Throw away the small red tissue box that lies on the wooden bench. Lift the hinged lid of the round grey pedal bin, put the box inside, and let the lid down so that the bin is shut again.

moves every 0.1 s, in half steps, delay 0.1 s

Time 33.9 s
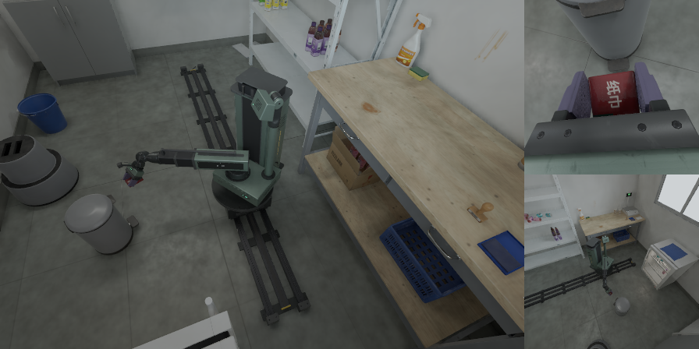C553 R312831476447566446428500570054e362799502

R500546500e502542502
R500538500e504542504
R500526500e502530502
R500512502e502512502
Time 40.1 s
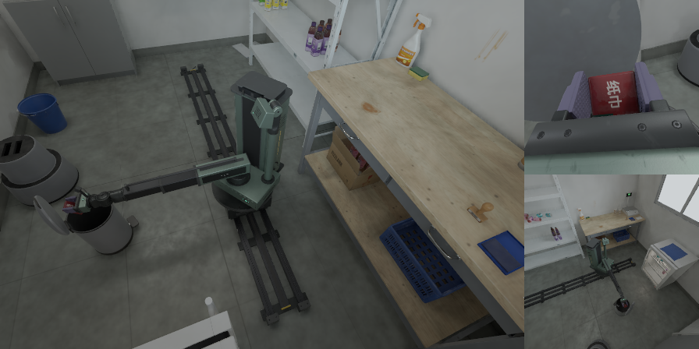C553 R254810424402504483483501599054e325808440

R497548516502524472500
R500556506502520466500
R506560500502514464500
R510560493502508462500
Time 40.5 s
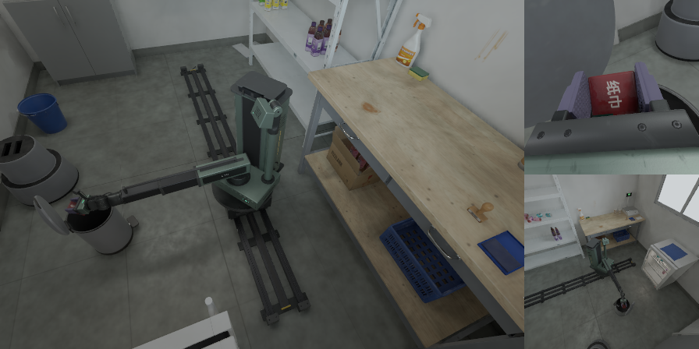C553 R254822426404528501501501600054e323808436

R514560491502504460500
R517560487500500460500
R519558487500498462500
R520556491500500462500
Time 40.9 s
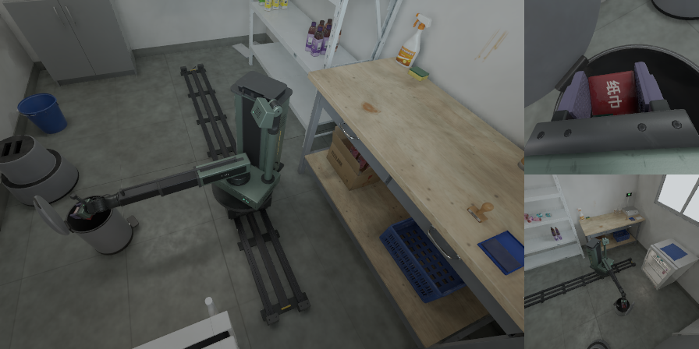C553 R257835424416555502502500600054e321808433

R522552493500502462500
R522546497500500462500
R520542499498498464500
R520538501498498464500
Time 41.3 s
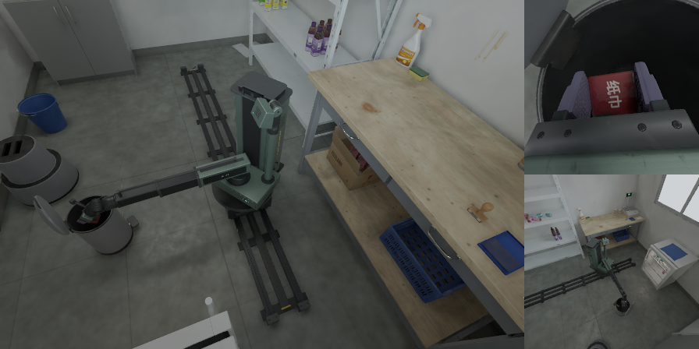C553 R262845423435576502502499600054e317808432

R518534501500498466500
R516530503498498468500
R517526509498500468500
R515522513498500468500
